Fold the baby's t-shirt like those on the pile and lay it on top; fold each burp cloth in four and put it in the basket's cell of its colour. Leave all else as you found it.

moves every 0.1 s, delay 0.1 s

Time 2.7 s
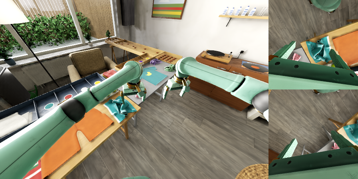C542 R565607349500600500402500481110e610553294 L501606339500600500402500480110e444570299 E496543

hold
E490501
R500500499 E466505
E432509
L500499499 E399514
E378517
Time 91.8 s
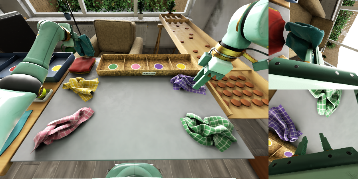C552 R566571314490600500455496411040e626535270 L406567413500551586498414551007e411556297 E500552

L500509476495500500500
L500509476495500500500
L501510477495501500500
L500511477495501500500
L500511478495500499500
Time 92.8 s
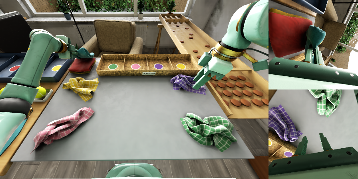C552 R566571314490600500455496411040e626535270 L406579390500566575499425566007e398570284 E500552

L501518481493500499500
L500518481493500499500
L501518482492501500500
L500518483492501500500e499506495
L500515487494500500500
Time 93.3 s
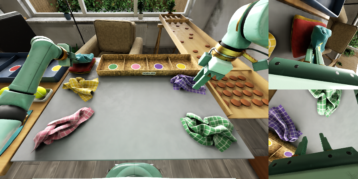C551 R566571314490600500455496411040e626535270 L407589381500574567499433574007e394574279 E500552

L500511491496500500500
L500505496
L500501498499500500500
hold
L500499499499500500500
hold
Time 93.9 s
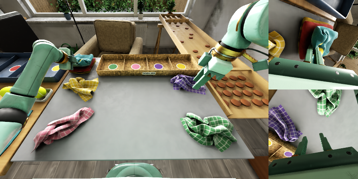C551 R566571314490600500455496411040e626535270 L407593377500578563499437578007e394576277 E500552

hold
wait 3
L500500497
L500501494
L500502492
L500502493500500500507
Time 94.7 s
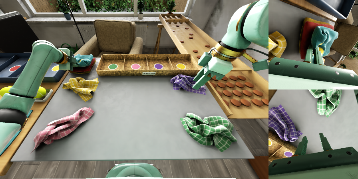C552 R566571314490600500455496411040e626535270 L407593376500578563499437578007e394576276 E500552

L500500497
L500498501500500500517
L500497503
L500496502500500500508
L500496500
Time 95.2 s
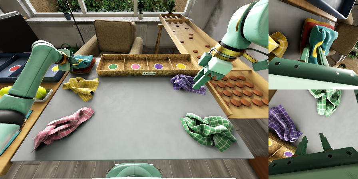C552 R566571314490600500455496411040e626535270 L406593376500578563499437578032e393576276 E500552

L500496499
L500496493
L500494487
L500491480
L500486477
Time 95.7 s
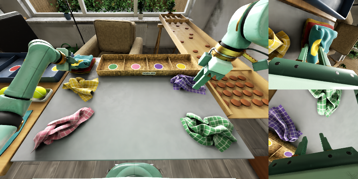C552 R566571314490600500455496411040e626535270 L406590372500578563499437578032e391576274 E500552

L500482477
L500478479499500499505
L501478478498498498500
L502478478498495497500
L505479478498494495500
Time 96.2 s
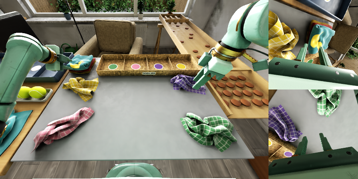C551 R566571314490600500455496411040e626535270 L407581361500578562496438578037e384573269 E500552

L508480479497493494500
L510480479497493494500
L512481479497493495505
L515481480497493495500
L515483482497493495500
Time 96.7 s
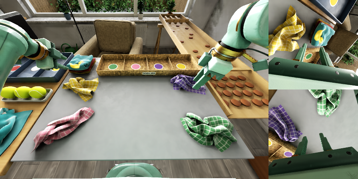C551 R566571314490600500455496411040e626535270 L412571350500581559481442579042e380566267 E500552

L513486486497495495500
L509490490498497497500
L505495495
L502498498499499499503
hold
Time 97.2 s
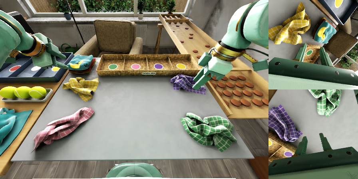C551 R566571314490600500455496411040e626535270 L417566345500582557472446579044e378561269 E500552

L500499499500500500495
hold
hold
hold
B500504500
B500514500
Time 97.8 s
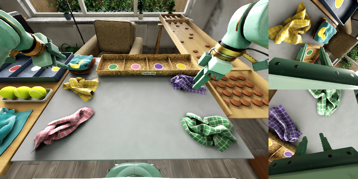C551 R566571314490600500455496411040e626535270 L417566345500583556472446579040e378560269 E500552

B500529501
B500542501
B500550501
B500551501
B500547501
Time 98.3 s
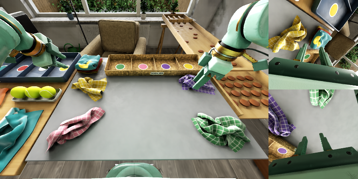C551 R566571314490600500455496411040e626535270 L417566345500583556472446579040e378560269 E500552

B500538501
B499524501
hold
hold
hold
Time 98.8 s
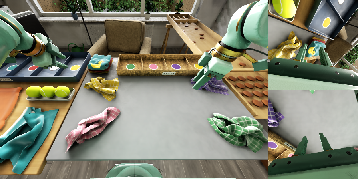C551 R567571314491600500455496411040e627535270 L417566345500583556472446579040e379560269 E500552

hold
hold
hold
hold
hold
